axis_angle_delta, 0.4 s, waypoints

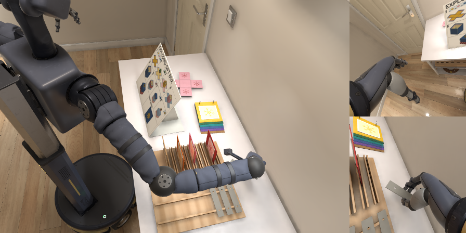R 410 -696 102, 0 0 -100, 99 11 0, 22, tips 15 28 124, 24 64 126, 6 65 126, -10 42 56, -22 42 51. L 317 374 342, 0 0 -100, -100 0 0, 96, tips 15 12 123, 21 -106 124, 4 -106 125, -13 -107 122, -28 -104 102. Base. Camera -168 -729 1002, 50 38 -78, 66 -75 6

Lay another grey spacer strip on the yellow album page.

right position: 9.5 12.2 0.9; rotation: 0.01 -0.02 1.00 22.8; gripper: 0.7; thumb: 0.1 0.8 -0.2; index: 0.0 -0.4 -0.1; middle: 0.0 -0.4 -0.1; ring: -0.1 0.0 0.0; little: 0.1 0.0 0.0
left position: 0.0 0.0 0.0
base: 0.0 0.0 0.0
